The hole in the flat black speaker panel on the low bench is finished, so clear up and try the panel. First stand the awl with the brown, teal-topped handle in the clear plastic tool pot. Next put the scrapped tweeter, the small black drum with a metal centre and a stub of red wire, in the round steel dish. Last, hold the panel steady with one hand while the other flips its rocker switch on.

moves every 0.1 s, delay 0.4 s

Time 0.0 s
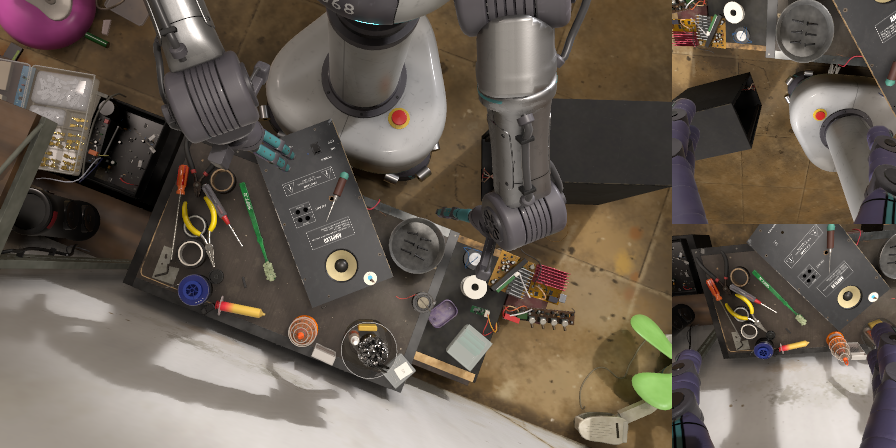C585 R473653287500600500593500464083t500450596i508549597m492549597e456597338 L543677266500600499406500535083t500550596i508451597m492451597e531599308

hold
Rt500505502i500498501m500498501
Rt500521507i500487505m500487505
Rt500543505i500472507m500472507
Rt500560495i500464505m500464505
Rt500558483i500468501m500468501
Rt500538483i500479499m500479499
Rt500515491i500494500m500494500
Rt500505497i500495499m500495499
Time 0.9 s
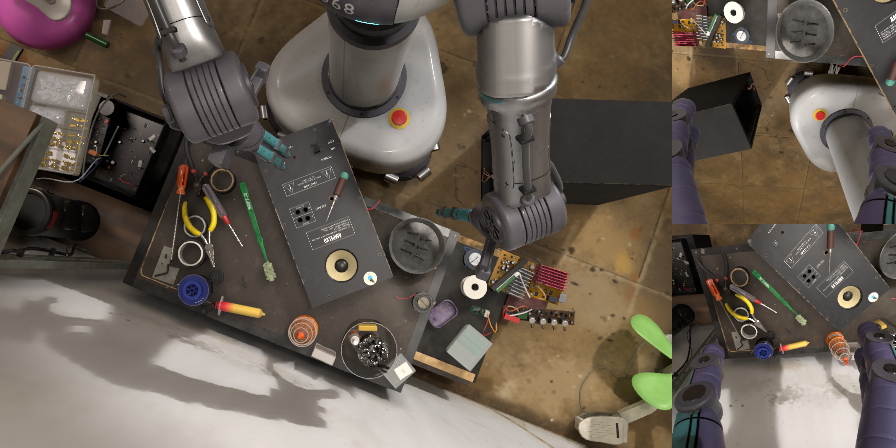C585 R473653287500600500593500464059t500469602i508539601m492539601e456597338 L543677266500600499406500535083t500550596i508451597m492451597e531599308

Rt500503498i500489494m500489494
Rt500495500i500486482m500486482
Rt500488501i500492471m500492471
Rt500489501i500498474m500498474
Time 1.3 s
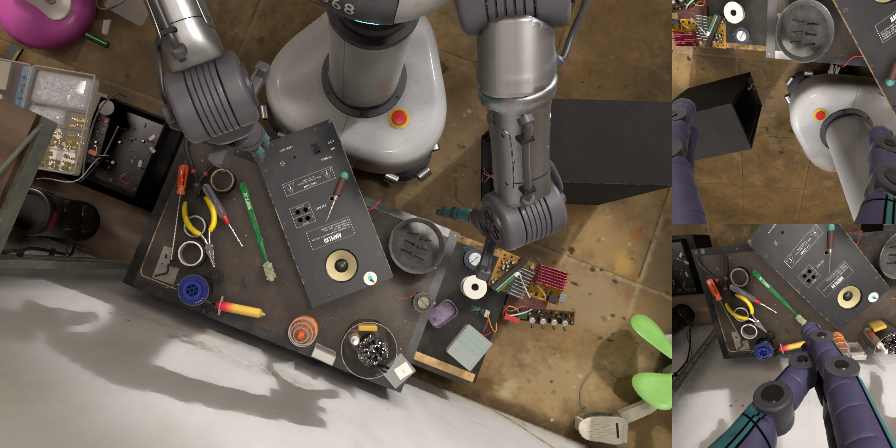C585 R473653287500600500593500464000t500514594i508515604m492515604e456597338 L543677266500600499406500535083t500550596i508451597m492451597e531599308

Rt500491502i500504482m500504482
Rt500489506i500501490m500501490
Rt500488507i500500493m500500493
Rt500493503i500500497m500500497
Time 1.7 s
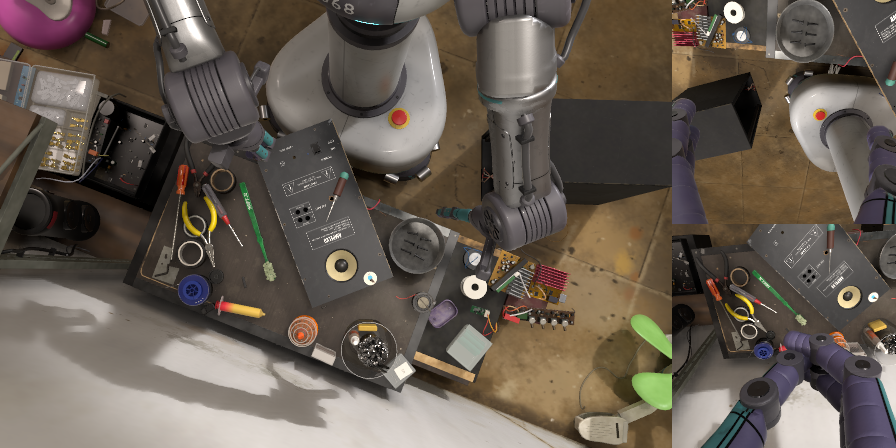C585 R473653287500600500593500464000t500512594i508503590m492503590e456597338 L543677266500600499406500535083t500550596i508451597m492451597e531599308

Rt500495502i500500497m500500497 L499500501500501500500
Ri500500498m500500498 L498501502500503500500
Rt500497501 L497502503499505500500t500499500i500501500m500501500
L496502504499507500500
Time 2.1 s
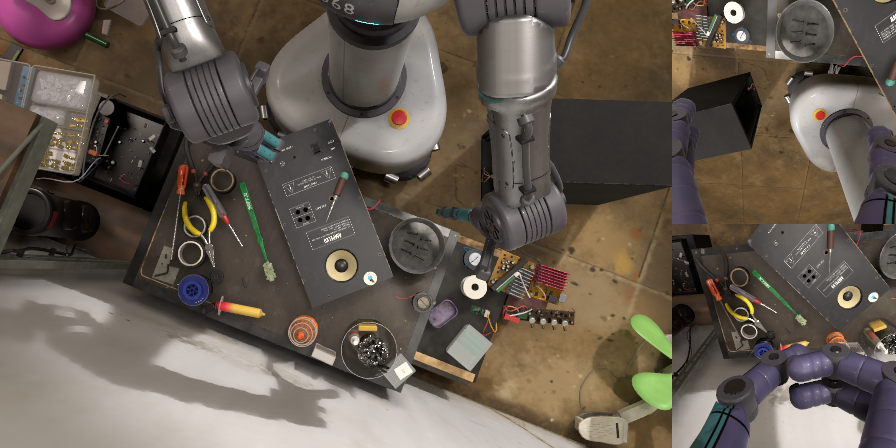C585 R473653287500600500593500464000t500506594i508507574m492507574e456597338 L543677266500600499406500535083t500550596i508451597m492451597e531599308

L494503505499509501500t500497501i500502501m500502501
L492504506499511501500t500491503i500507502m500507502
L491505507499513500500t500498501i500502501m500502501
L490506508498515500500t500492502i500507502m500507502
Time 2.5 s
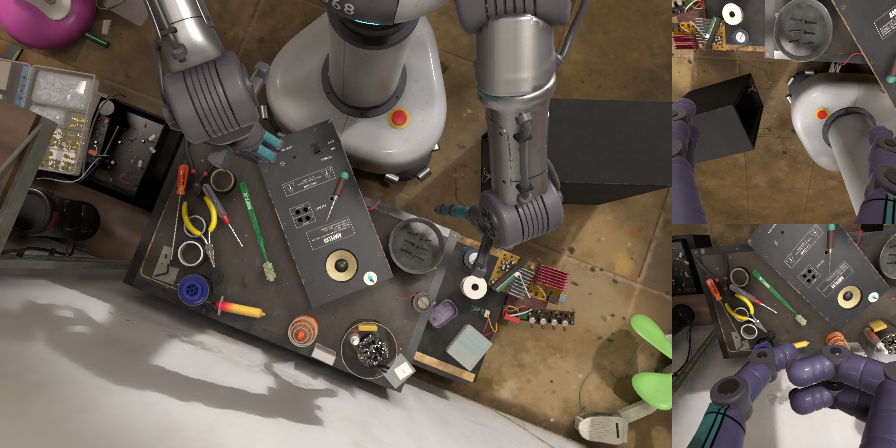C585 R473653287500600500593500464000t500501596i508507572m492507572e456597338 L543678267500600499408500539083t500550596i508451597m492451597e531599308

L489506509498517500500t500503498i500498499m500498499
L488507509498517500500t500497500i500502500m500502500
L488507509498517500500t500485502i500511502m500511502
L489507510498518500500t500501499i500499499m500499499
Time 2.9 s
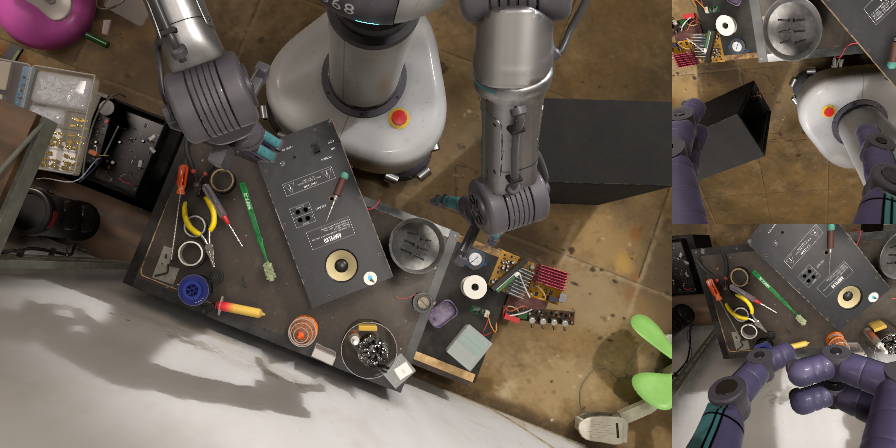C585 R473653287500600500593500464000t500500596i508507572m492507572e456597338 L539679269499600498416501554077t500544598i508455598m492455598e531598309

L489508510498518500500t500501499i500498499m500498499
L489508510498517500500t500492499i500506500m500506500
L489508510498517500500t500503498i500498498m500498498
L489508509498517500500t500497500i500501500m500501500
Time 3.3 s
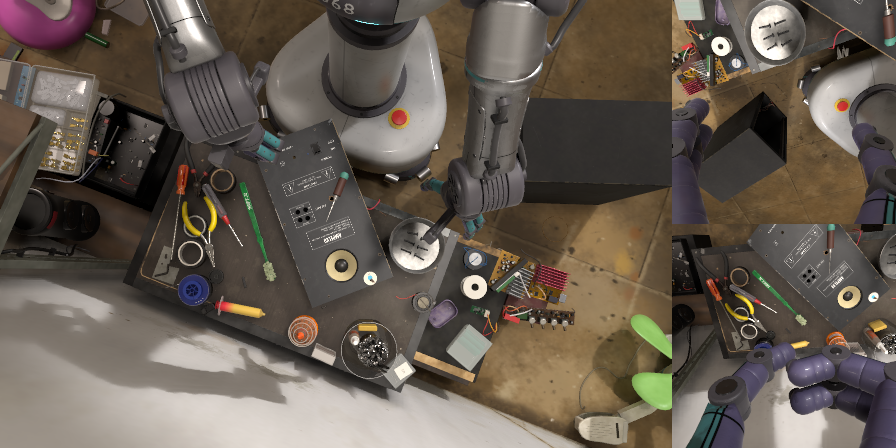C585 R473653287500600500593500464000t500500596i508507572m492507572e456597338 L534683273498600495432503573070t500540598i508459599m492459599e532597311

L489509509498517499500t500491499i500507500m500507500
L490509509497518499500t500503499i500497499m500497499
L490509509497518499500i500499498m500499498
L490509509498517499500t500507498i500495498m500495498
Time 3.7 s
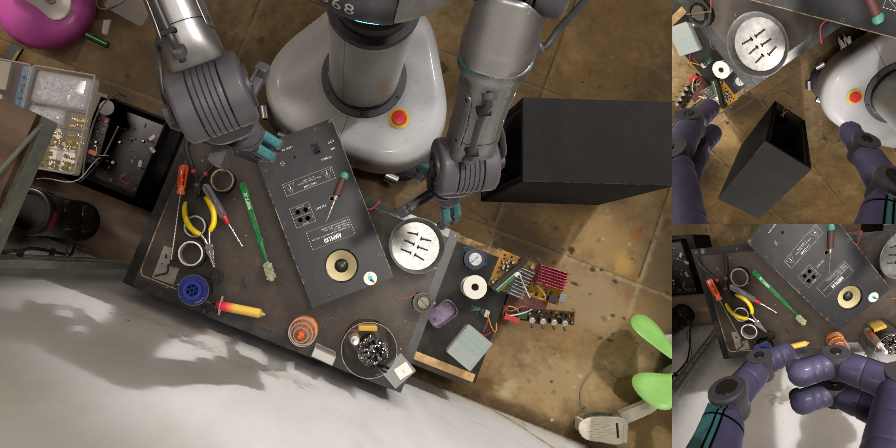C585 R473653287500600500593500464000t500500596i508507572m492507572e456597338 L529686277497600492453505588061t500535598i508462599m492462599e533597311

L490509509498517499500t500502499i500498499m500498499
L490509509497518499500i500500499m500500499
L490509509497517499500t500497500i500502500m500502500
L491509508497517499500t500499500i500501500m500501500
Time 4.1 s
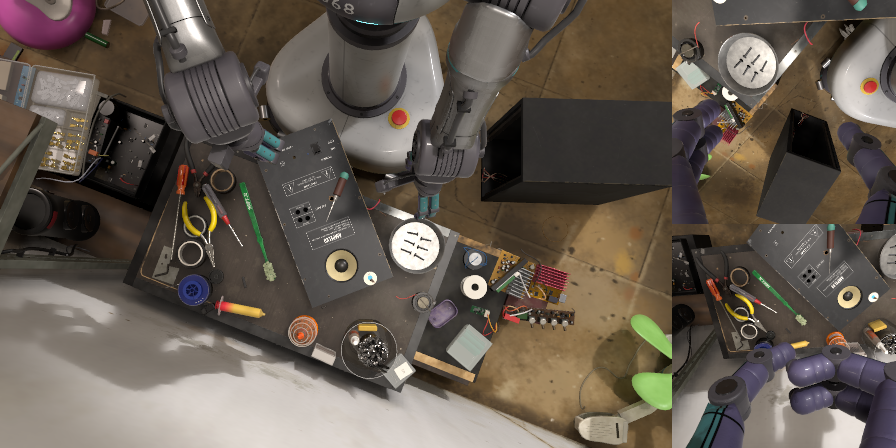C585 R473653287500600500593500464000t500500596i508507572m492507572e456597338 L524690281496599489478510597064t500537597i508461598m492461598e532598309

L491509508498517498500i500502500m500502500
L491509508498517498500t500494501i500507501m500507501
L491510508497517498500t500501500i500503500m500503500
L491510508497517498500t500499500i500503500m500503500
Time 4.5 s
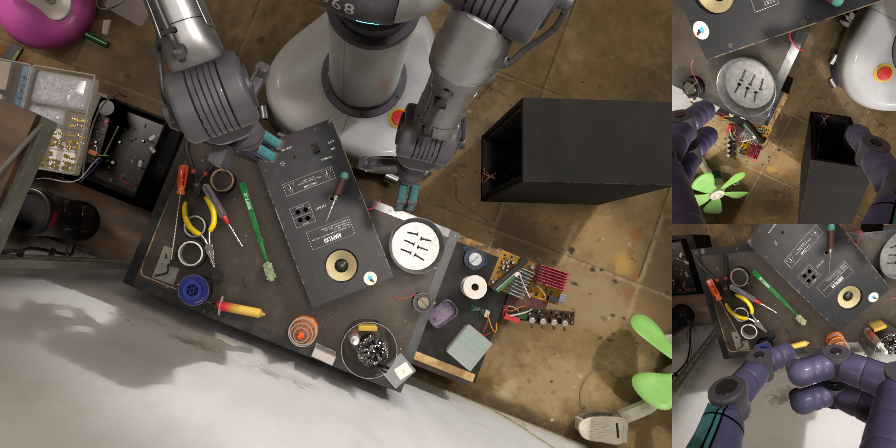C585 R473653287500600500593500464000t500500596i508507572m492507572e456597338 L520694285494599487504514599066t500538596i508461596m492461596e530600308

L491510508497518498500t500488499i500511500m500511500
L492510507497518498500t500501500i500501500m500501500
L492510507497517498500t500500499i500499500m500499500
L492509507497517498500t500505500i500498500m500498500
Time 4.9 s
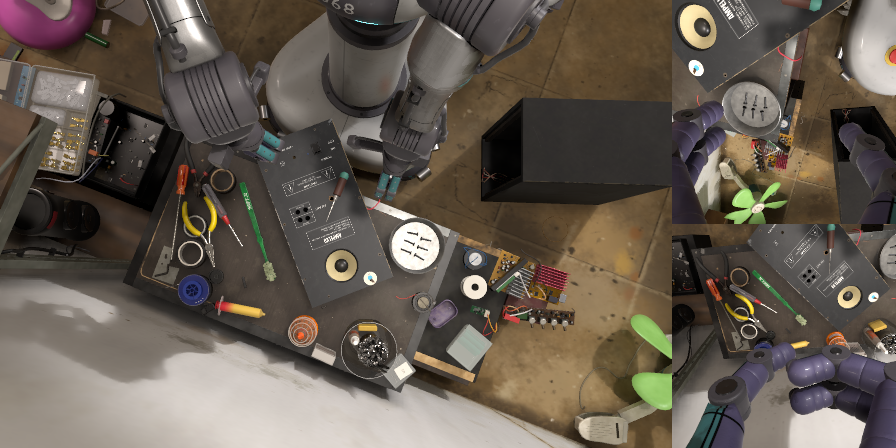C585 R473653287500600500593500464000t500500596i508507572m492507572e456597338 L516698288494599484530517594059t500535597i508465597m492465597e526602307

L492509506497517497500t500501500
L493509505497517497500t500495500i500505500m500505500
L493510505497517497500t500497500i500501500m500501500e491509500
L493509505496517497500t500492500i500505500m500505500e495509495
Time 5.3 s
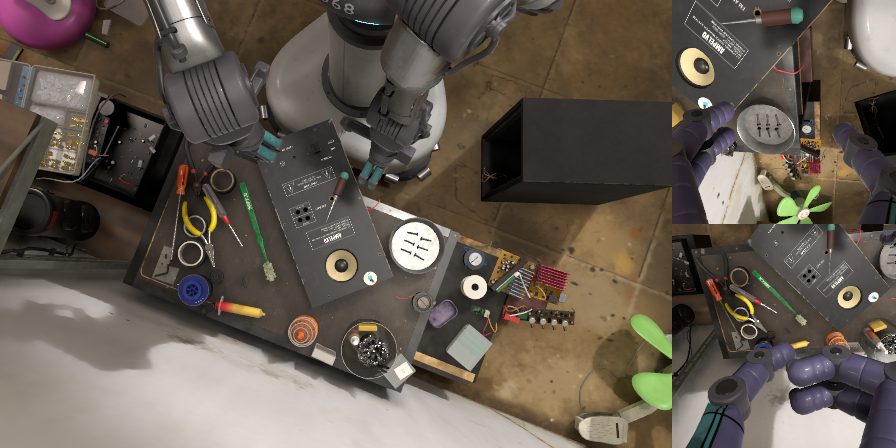C585 R473653287500600500593500464000t500500596i508507572m492507572e456597338 L512703291492598482554519582053t500533596i508468597m492468597e520606308

L494509505496517497500t500486498i500510499m500510499e496509493
L494509505497517497500t500502500i500501500m500501500e497510493
L494510504497517497500t500495499i500505499m500505499e497510493
L494510504497517497500t500503500i500499500m500499500e497511493
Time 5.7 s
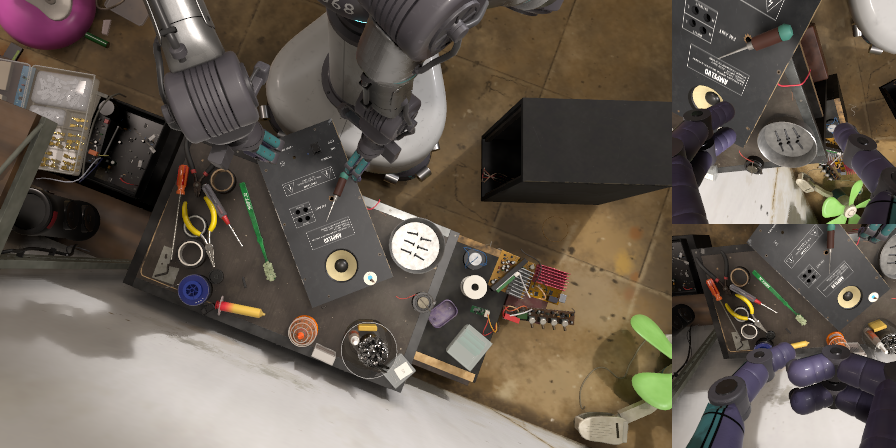C585 R473653287500600500593500464000t500500596i508507572m492507572e456597338 L509707294492598480574520564050t500531596i508470597m492470597e515610309

L495510504496517496500t500502500i500498500m500498500e497511493
L495509502496517496500t500501500i500499500m500499500e497511493
L495509502497517496500t500501500i500499500m500499500e497511494
L496509502497517496500e498511494
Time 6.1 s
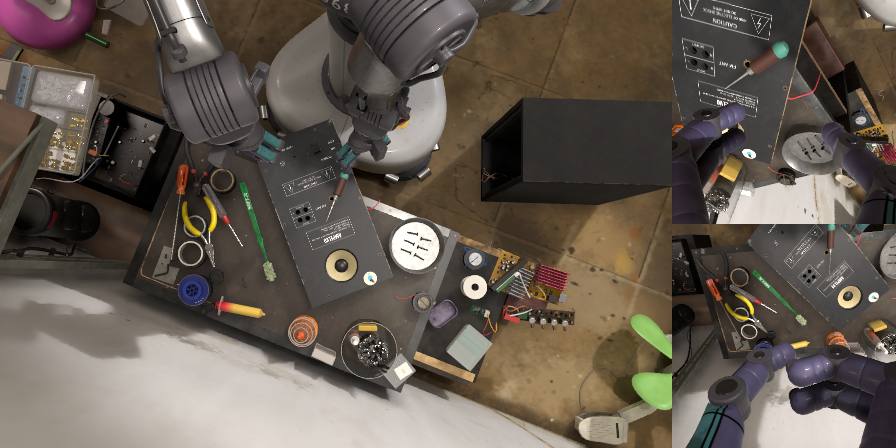C585 R473653287500600500593500464000t500500596i508507572m492507572e456597338 L506711296490597477588519543040t500526596i508475597m492475597e513614306

L496509501496517496500t500499500i500501500m500501500e498511494
L497509501496517496500e498511494
L497509501496516496500t500497500i500502500m500502500e498511495
L497508500496516496500t500491499i500507500m500507500e498511496
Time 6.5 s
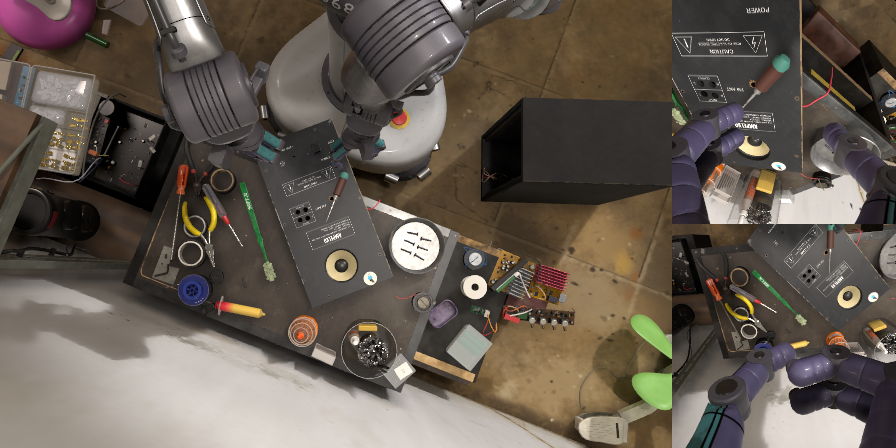C585 R473653287500600500593500464000t500500596i508507572m492507572e456597338 L504715297490596474597515518040t500526596i508474596m492474596e512619303

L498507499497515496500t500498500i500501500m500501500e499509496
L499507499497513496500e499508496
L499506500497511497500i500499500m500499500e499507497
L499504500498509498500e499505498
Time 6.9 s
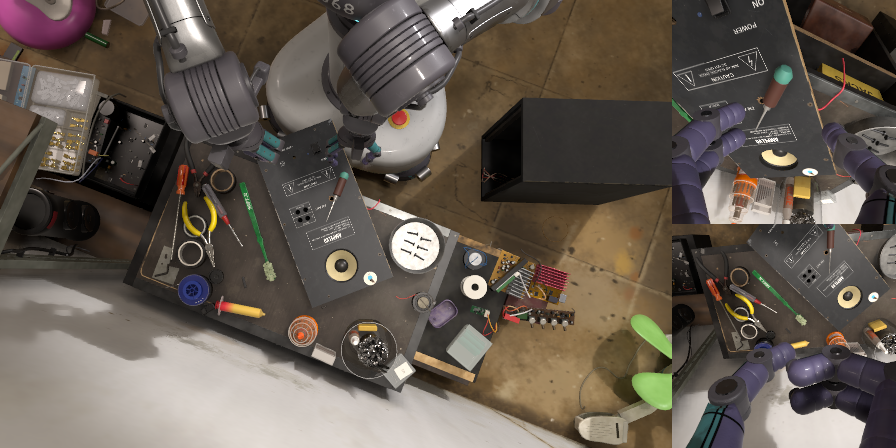C585 R473653287500600500593500464000t500500596i508507572m492507572e456597338 L503720297489595471599509492039t500525596i508475596m492475596e511624301

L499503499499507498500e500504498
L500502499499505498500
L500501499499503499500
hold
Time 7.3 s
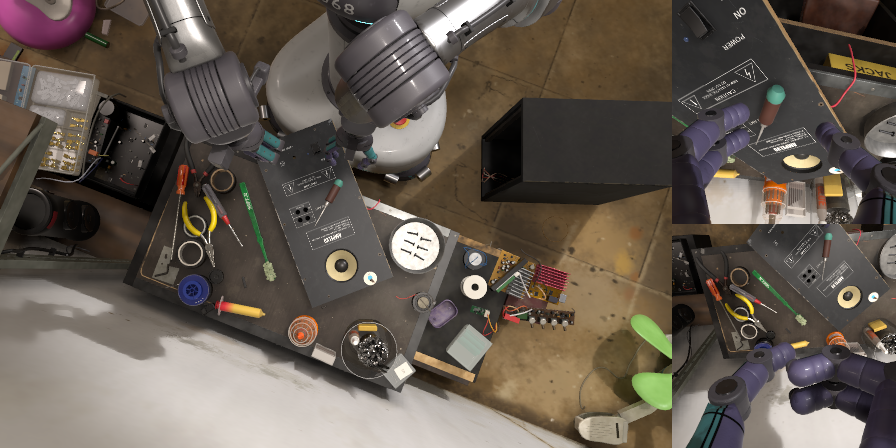C585 R473653287500600500593500464000t500500596i508507572m492507572e456597338 L502723297488594469596503472034t500523596i508477597m492477597e510628299

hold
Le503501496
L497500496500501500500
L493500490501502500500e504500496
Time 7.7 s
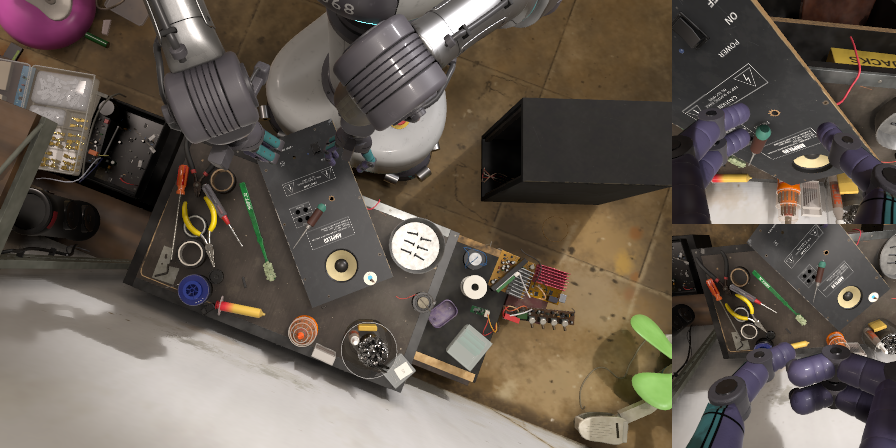C585 R473653287500600500593500464000t500500596i508507572m492507572e456597338 L502724297488594469594500465034t500523596i508477597m492477597e510629299

L490501484501504500500e506500494
L488502481501504499500e505502494
L487502481502505499500e504503495
L488503481502505499500e503504495
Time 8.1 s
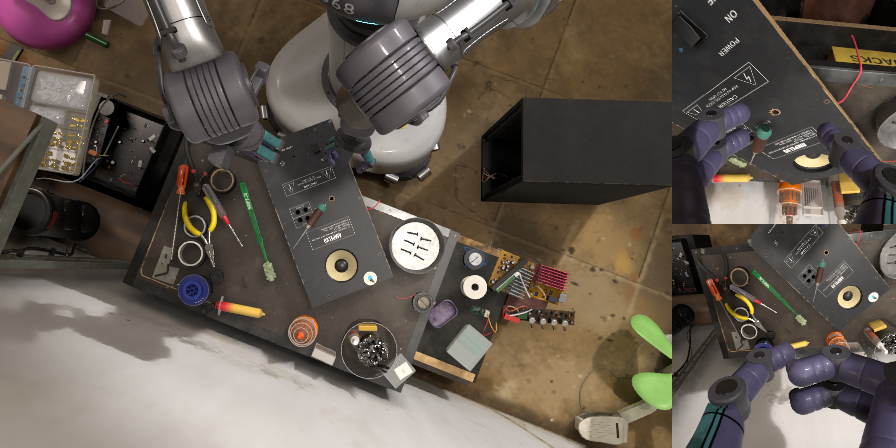C585 R473653287500600500593500464000t500500596i508507572m492507572e456597338 L501724296488594469593500464034t500523596i508477597m492477597e511629298

L489504483502505499500e502505496
L490505486502505499500e499508498
L492506487501505499500e498508499
L493507489501505499500e498508499
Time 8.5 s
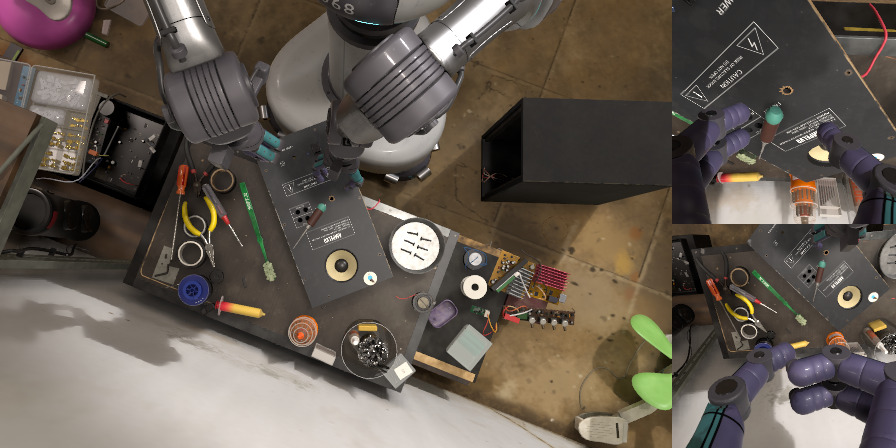C585 R473653287500600500593500464000t500500596i508507572m492507572e456597338 L496725288487595472591500458034t500523596i508477597m492477597e513630296

L495508491502505499500
L496508493502505500500
L497507496501504500500
L498505498501503499500e499507499
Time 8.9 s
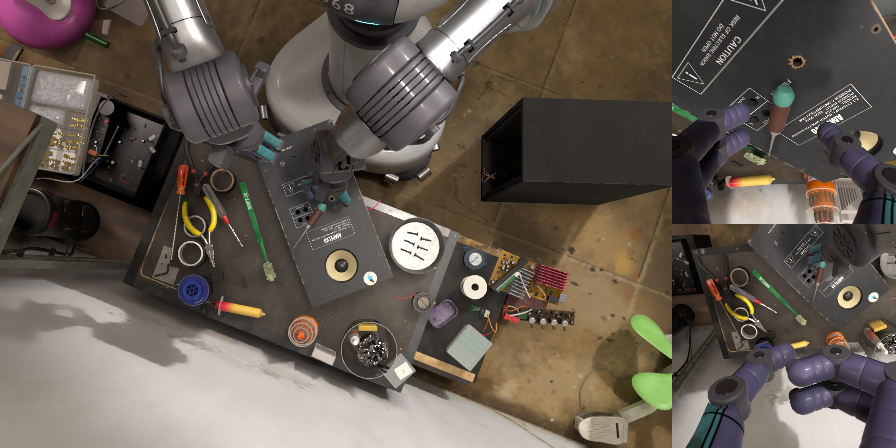C585 R473653287500600500593500464000t500500596i508507572m492507572e456597338 L492727282487596475588500452034t500523596i508477597m492477597e513632295

Le500504499
L500501500
hold
hold
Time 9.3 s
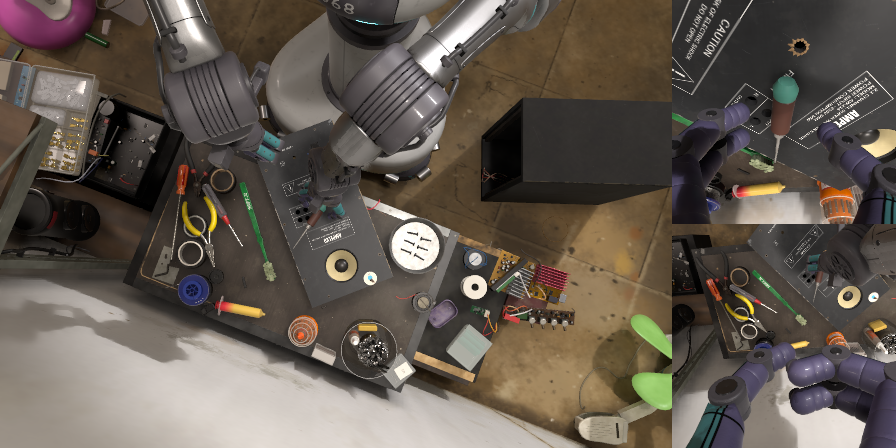C585 R473653287500600500593500464000t500500596i508507572m492507572e456597338 L490730279486597478584500446034t500523596i508477597m492477597e512636295

Lt500499500i500501500m500501500
L500501500
L500503499t500489498i500509499m500509499
L499504499t500499500i500501500m500501500
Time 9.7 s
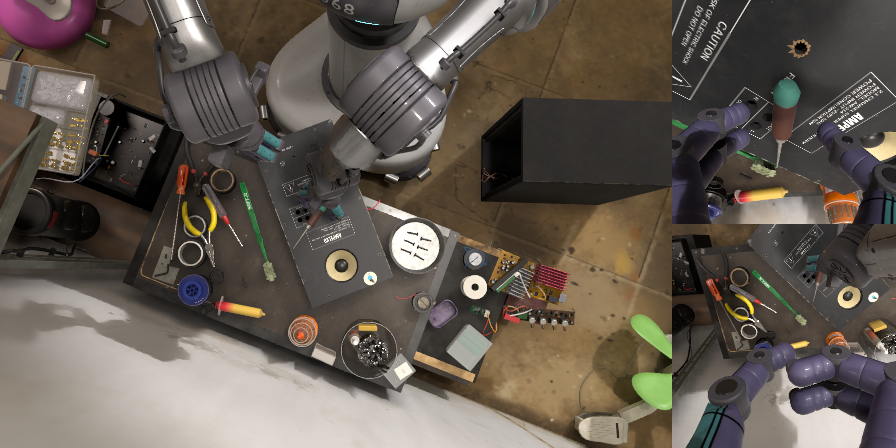C585 R473653287500600500593500464000t500500596i508507572m492507572e456597338 L490731278486597479583500445034t500523596i508477597m492477597e512637295

L499505499t500495500i500504500m500504500
L500505498t500503501i500499501m500499501
L500505498
L499505499i500499500m500499500
L499505499
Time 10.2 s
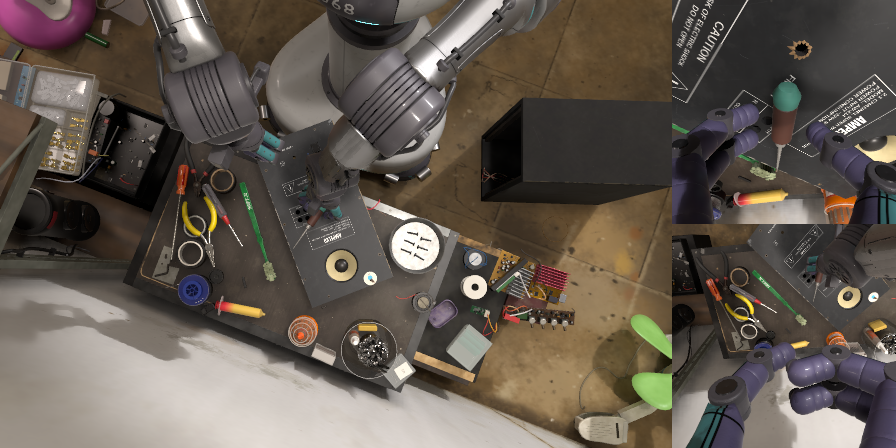C585 R473653287500600500593500464000t500500596i508507572m492507572e456597338 L490733278486597479583500445025t500518595i508481596m492481596e511638295

L499504498
L499503498500500501500
L499502500
L500501500
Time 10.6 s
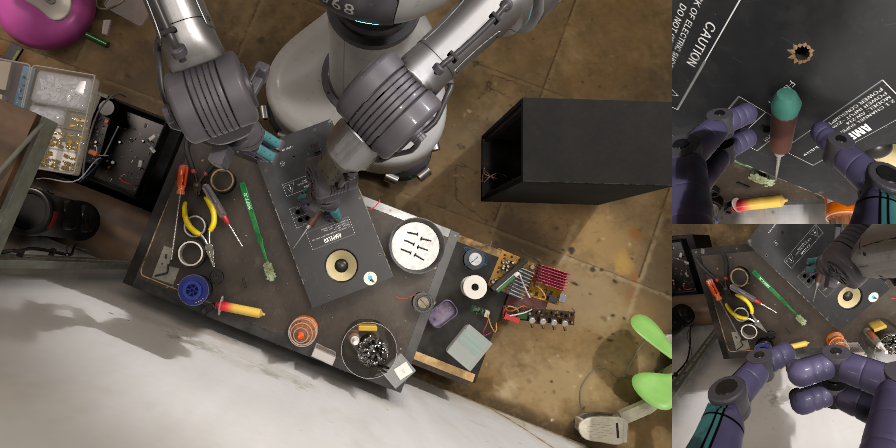C585 R473653287500600500593500464000t500500596i508507572m492507572e456597338 L490735277486597479583500445027t500520596i508481597m492481597e511640295

hold
hold
Lt500499500
Lt500496500i500504500m500504500
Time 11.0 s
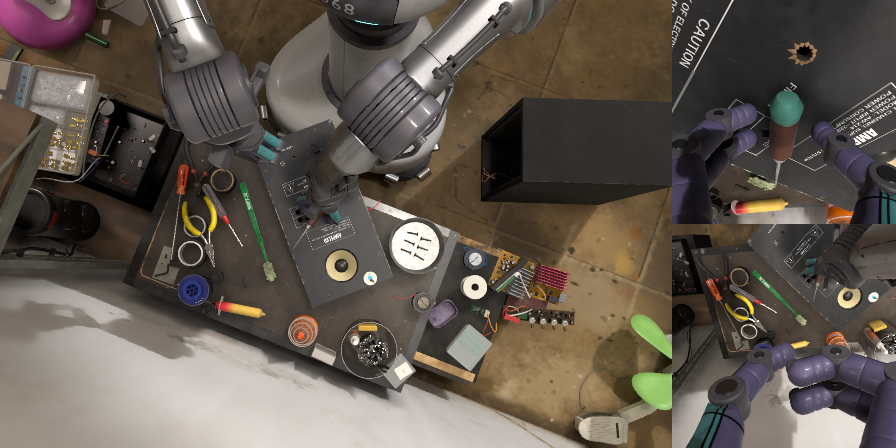C585 R473653287500600500593500464000t500500596i508507572m492507572e456597338 L489736277485597479583501445028t500520596i508481597m492481597e511642294

Lt500495500i500505500m500505500
Lt500495500
Lt500495500i500505500m500505500
Lt500495500i500505500m500505500
Lt500495500i500505500m500505500
Lt500495500i500505500m500505500
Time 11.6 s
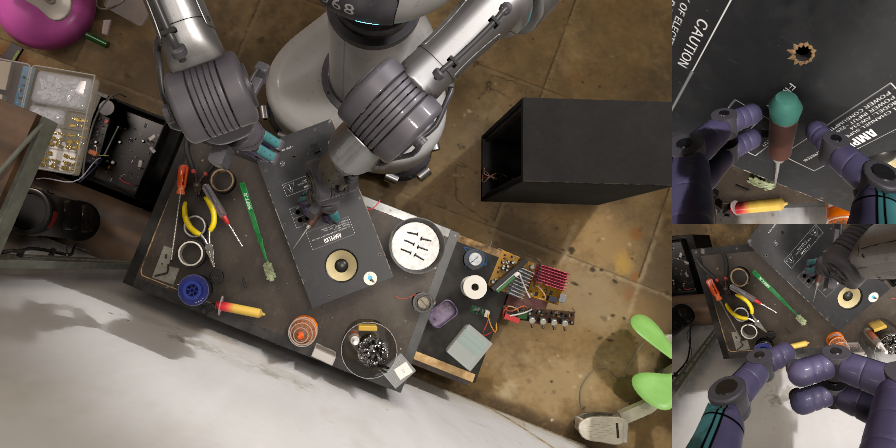C585 R473653287500600500593500464000t500500596i508507572m492507572e456597338 L489736277485597479583501445021t500516596i508484597m492484597e511642294

Lt500499500i500501500m500501500
Lt500493497i500506498m500506498
Lt500487493i500510495m500510495
Lt500484491i500513494m500513494
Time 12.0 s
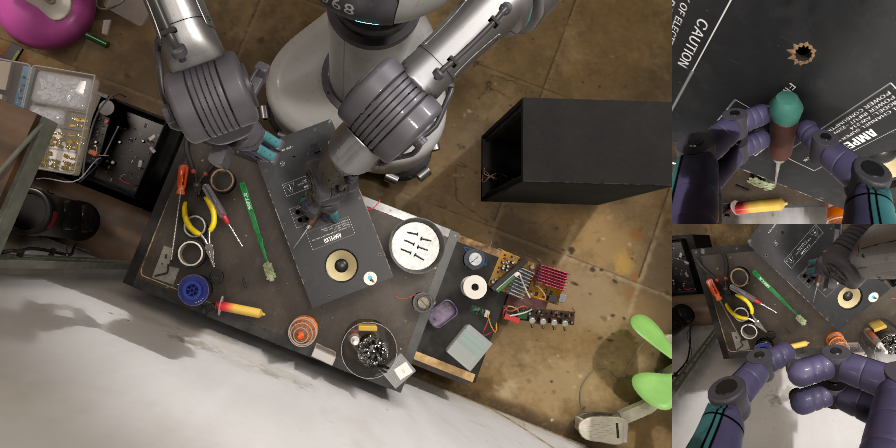C585 R473653287500600500593500464000t500500596i508507572m492507572e456597338 L489736277485597479583501445012t500511596i508488597m492488597e511642294

hold
Li500513495
hold
Lt500485493m500513495
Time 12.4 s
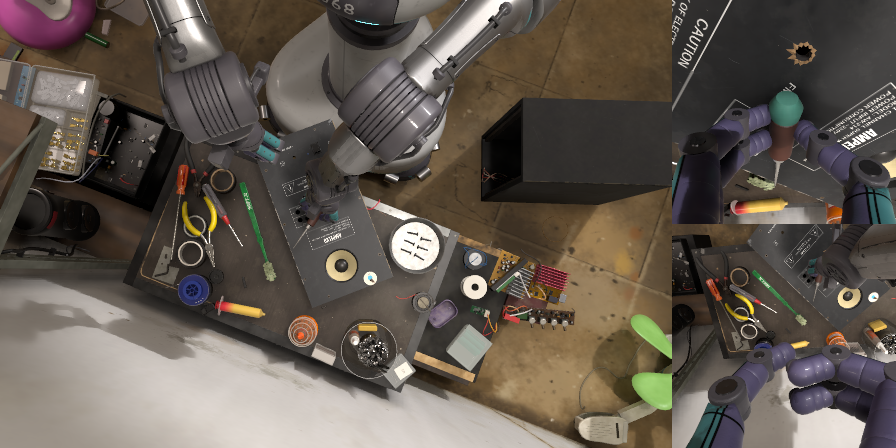C585 R473653287500600500593500464000t500500596i508507572m492507572e456597338 L489736277485597479583501445009t500510596i508489597m492490596e511642294

hold
hold
L500498500
L500496500
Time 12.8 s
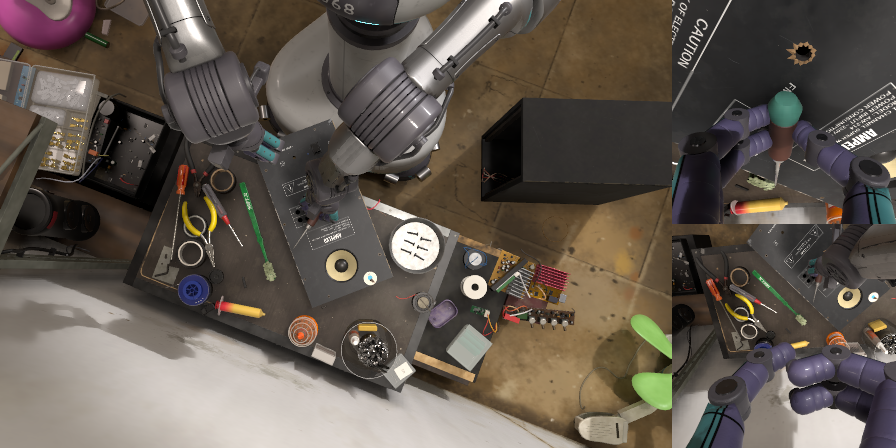C585 R473653287500600500593500464000t500500596i508507572m492507572e456597338 L489736277485597479583501445008t500509595i508489597m492490596e511642294

L500493500
L500491500
L501489500499499500500
L501487499499497501500
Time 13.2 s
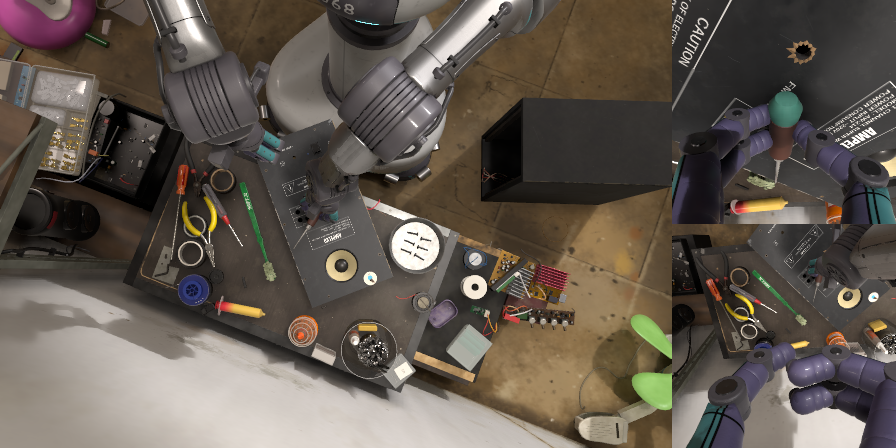C585 R473653287500600500593500464000t500500596i508507572m492507572e456597338 L489736277485597479583501445008t500509596i508489597m492490597e511642294

L502485498500495502500
L502484498500494502500
L503483497499492503500e513486492
L504483497499491504500e518488488
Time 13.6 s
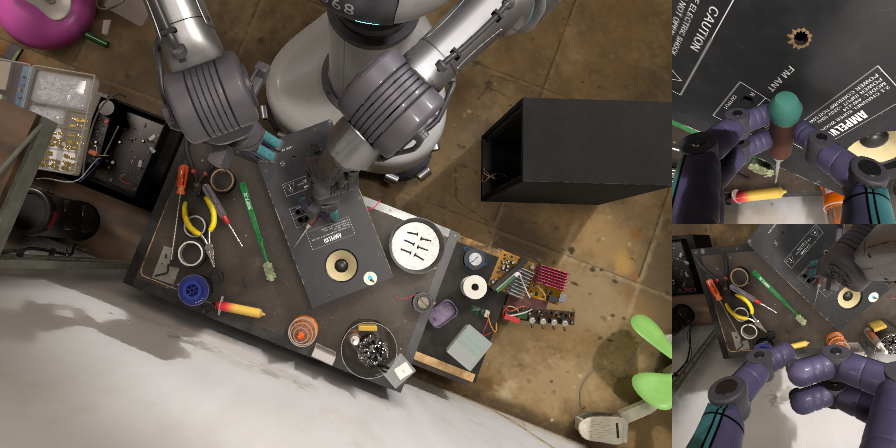C585 R473653287500600500593500464000t500500596i508507572m492507572e456597338 L490732277485597478584500446008t500509596i508489597m492490597e511638295

L505484496499489504500e518489489
L505485496499487505500e517491491
L505485495499486506500e518492491
L505486494499485507500i500514494e519493491
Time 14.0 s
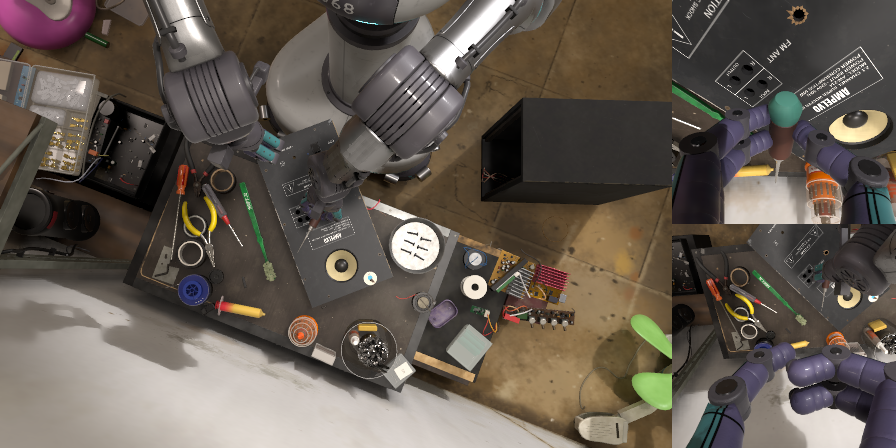C585 R473653287500600500593500464000t500500596i508507572m492507572e456597338 L491725275484596476589504455008t500509596i508489597m492490597e515633293

L505486494499484507500e517493493
L506487494498483508500e517494493
L506488494498483508500e517496493
L505488493499483509500
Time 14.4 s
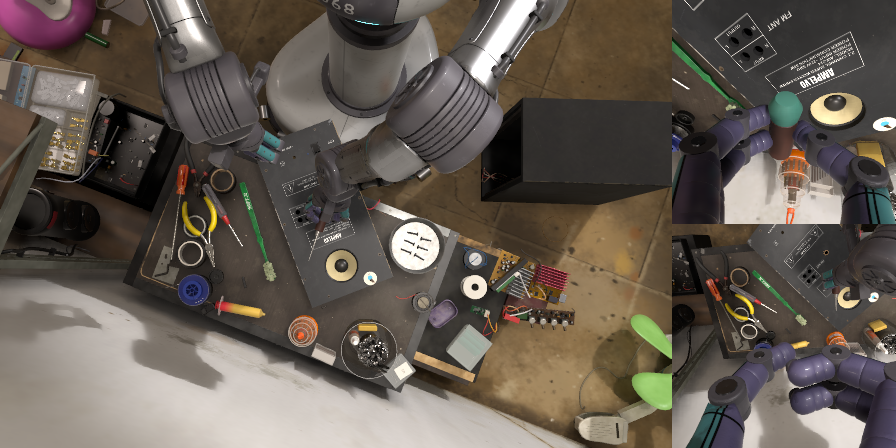C585 R473653287500600500593500464000t500500596i508507572m492507572e456597338 L493718273481594471596510473008t500509596i508490597m492490597e523628289

L505488492499483509500
L506489492499484509500
L506489492499484509500
L507490491500484509500
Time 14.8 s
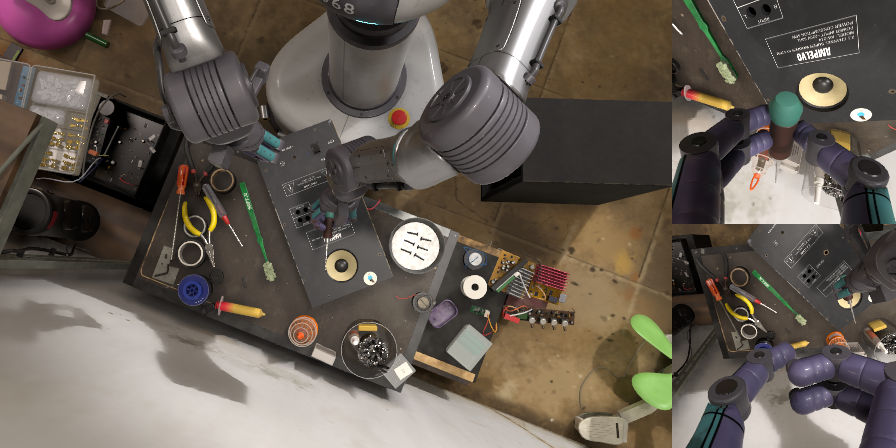C585 R473653287500600500593500464000t500500596i508507572m492507572e456597338 L495713271479591464598522497008t500509596i508490597m492490597e530626285

L506490491500484510500
L506490491499484510500
L506491490499485510500
L506492489499485511500
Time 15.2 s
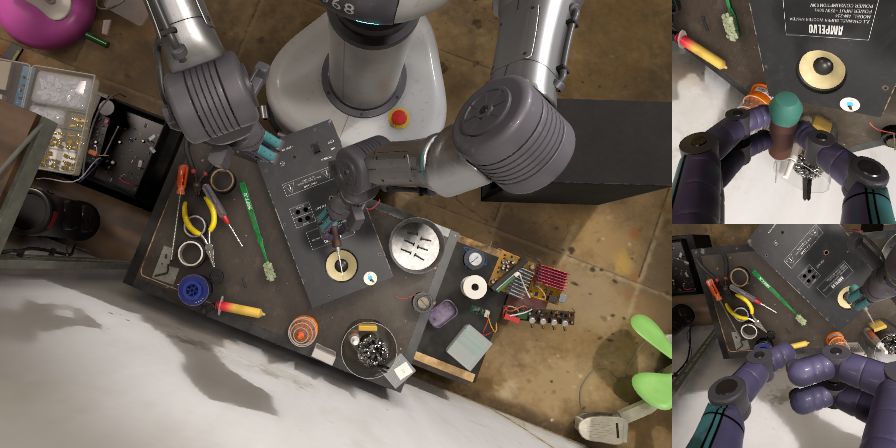C585 R473653287500600500593500464000t500500596i508507572m492507572e456597338 L497708267476587457592535520008t500509596i508490597m492490597e538625283

L506492489500485511500e519507496
L505492489500485511500
L505493489500485511500
L505493489499485511500
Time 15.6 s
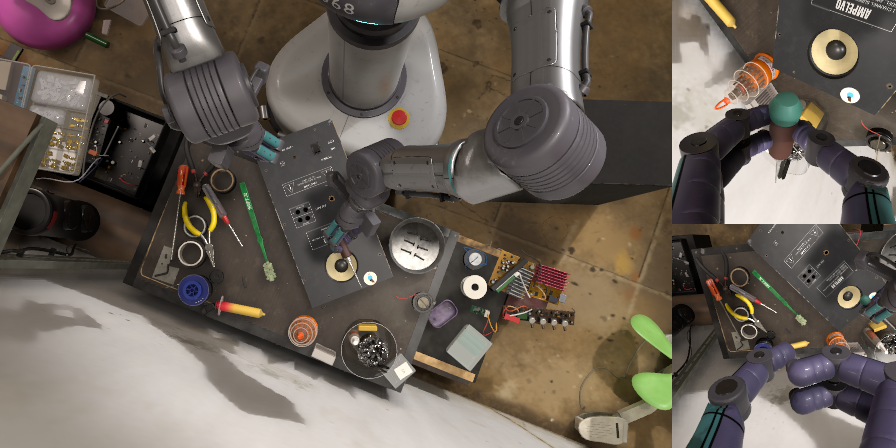C585 R473653287500600500593500464000t500500596i508507572m492507572e456597338 L500704262474583450578548540008t500509596i508490597m492490597e545625281

L505494489499486511500
L504494488500486512500
L504495488500486512500
L504495488499486512500
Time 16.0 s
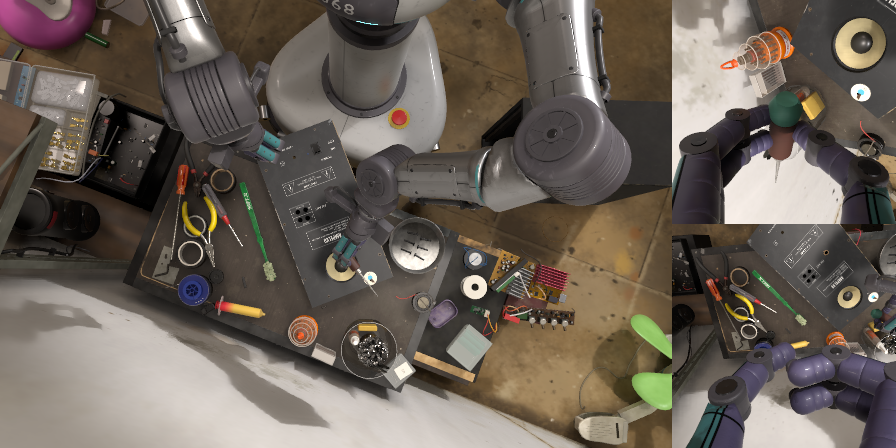C585 R473653287500600500593500464000t500500596i508507572m492507572e456597338 L502701257473578444558560555008t500509596i508490597m492490597e553628280

L504495488499486512500
L503495488500487513500
L503496488500487513500
L503496488500487513500
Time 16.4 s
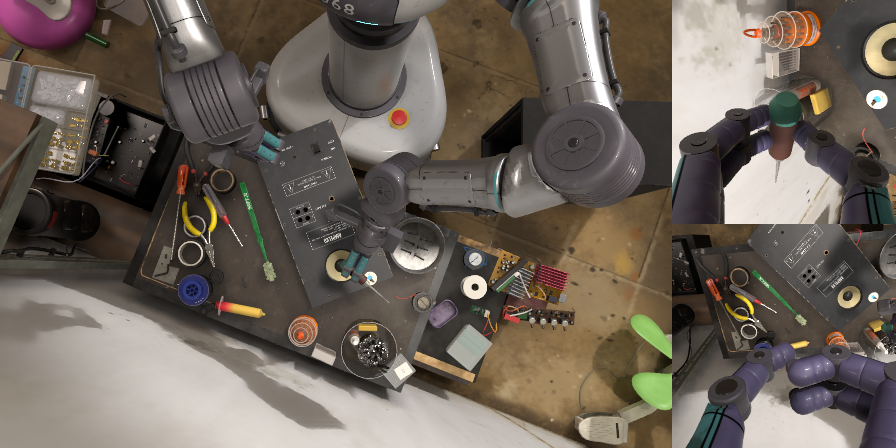C585 R473653287500600500593500464000t500500596i508507572m492507572e456597338 L504698252472573438534568565008t500509596i508490597m492490597e558631279

L502496487500488513500
L502497488499488513500
L502497488499488514500
L501497488500488514500e505514499
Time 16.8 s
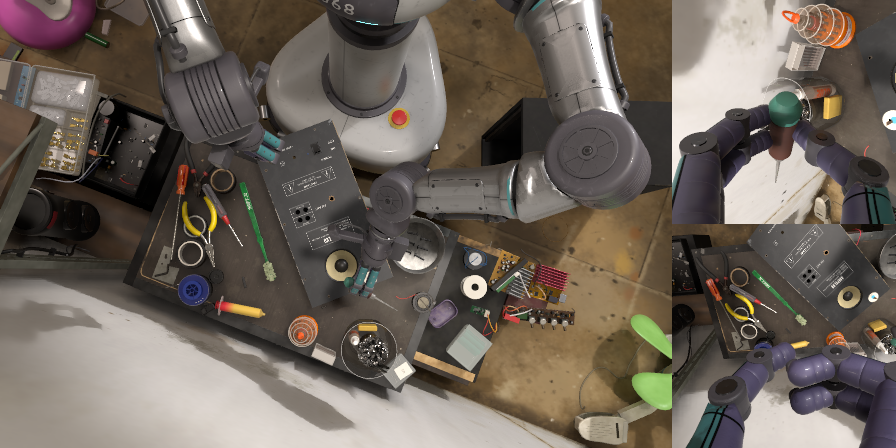C585 R473653287500600500593500464000t500500596i508507572m492507572e456597338 L505696246472567432507573569008t500509596i508490597m492490597e562634279

L501497487500488514500
L501498487499489514500
L500498488499489514500
L500498488500489514500
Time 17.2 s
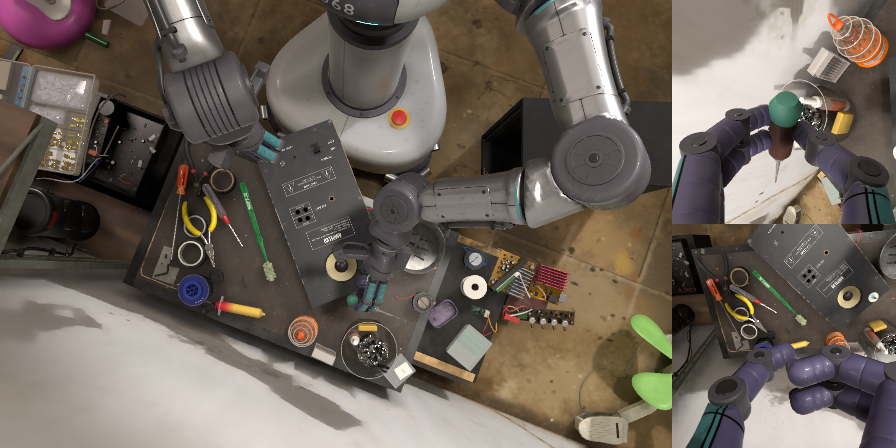C585 R473653287500600500593500464000t500500596i508507572m492507572e456597338 L506695241472561426479572567008t500509596i508490597m492490597e565638279

L500499488500489515500
L500499488499490515500
L499499488499490515500
L499500488499490515500
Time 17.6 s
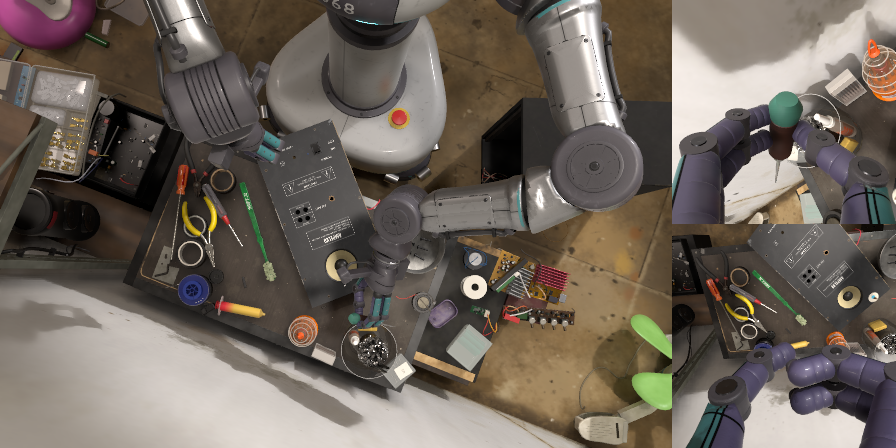C585 R473653287500600500593500464000t500500596i508507572m492507572e456597338 L507694235473554421454565560008t500509596i508490597m492490597e566643278

L499500489499491515500
L499500490499491515500
L498500490499491516500
L497500490499491516500
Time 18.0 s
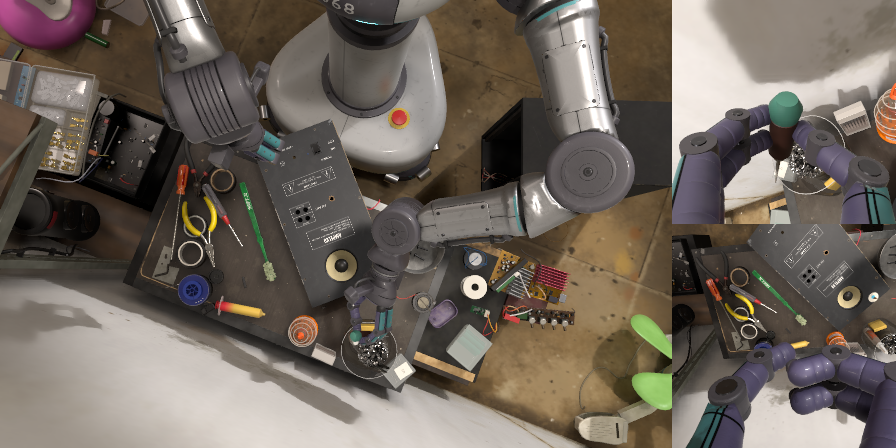C585 R473653287500600500593500464000t500500596i508507572m492507572e456597338 L507693230474548416432552551008t500509596i508490597m492490597e566647278

L497500490499492515500
L498501490499493514500
L497501491499494514500
L497501492499494513500
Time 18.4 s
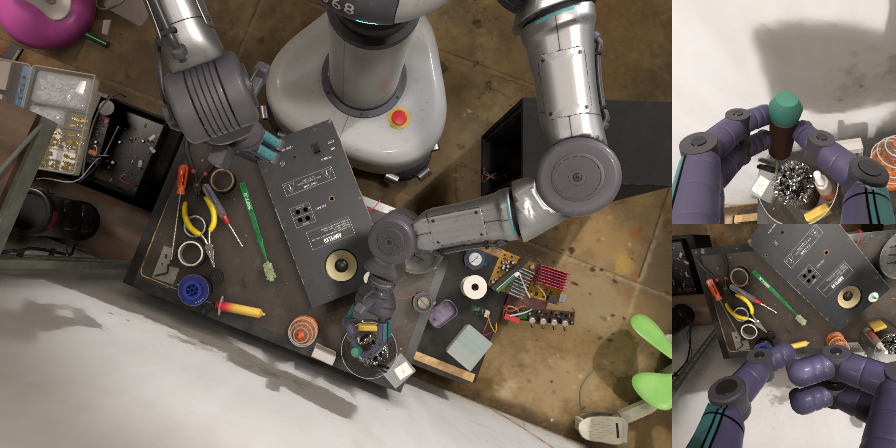C585 R473653287500600500593500464000t500500596i508507572m492507572e456597338 L506693225475540412415535540008t500509596i508490597m492490597e565652278

L497501493499495511500
L498501494499496509500t500486493i500514493m500513494
L498501495499497508500
L499501496499497506500
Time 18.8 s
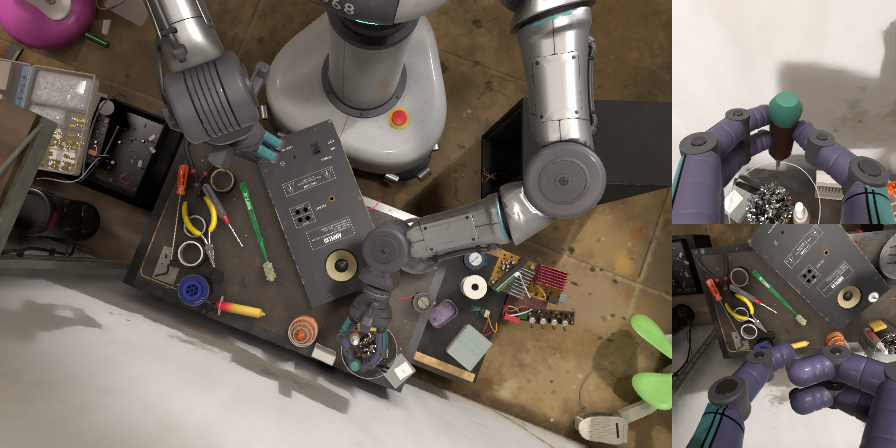C585 R473653287500600500593500464000t500500596i508507572m492507572e456597338 L505694221477534409406516530008t500509596i508490597m492490597e562656278

L499500497500498505500
L499500498500498504500
hold
hold
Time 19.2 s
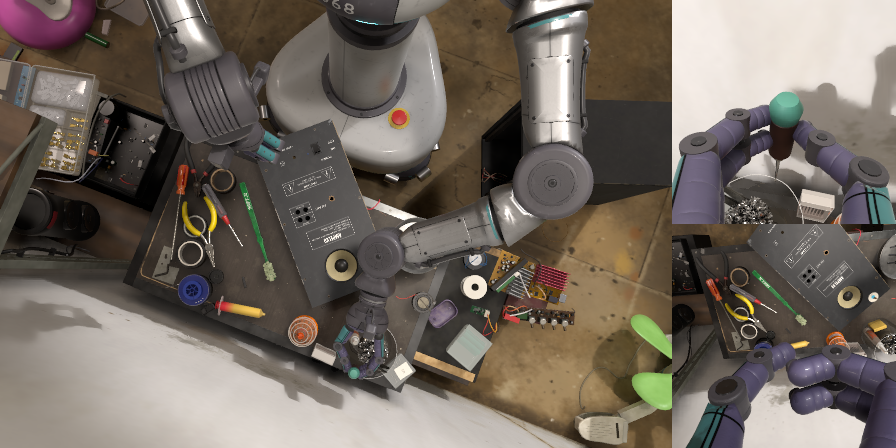C585 R473653287500600500593500464000t500500596i508507572m492507572e456597338 L504694218478530407403504524008t500510596i508490597m492490597e560659279

hold
L500501500
L500503500501500500500
L500506500502500499500
